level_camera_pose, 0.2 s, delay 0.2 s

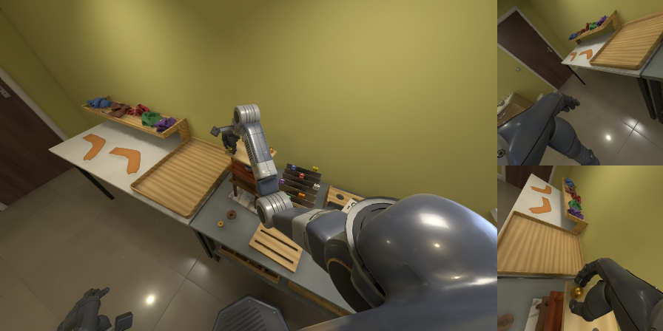R -78 472 561, 1 100 0, -53 1 85, 32, tips 15 24 125, 24 70 126, 7 70 126, -10 40 63, -22 39 57. L -380 606 28, -9 99 10, 67 13 -73, 96, tips 15 12 123, 21 -106 124, 4 -106 125, -13 -107 122, -28 -104 102. Base. Head -26 46. Camera 861, 0 72 70, 100 0 0
R481618390501600500447501585032t500500500i500500500m500500500r500500500l500500500 L405652257491599510567513427096t500500500i500500500m500500500r500500500l500500500 B500500500 E500500

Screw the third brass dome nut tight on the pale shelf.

R481618390501600499402501519032r500500503l501500503
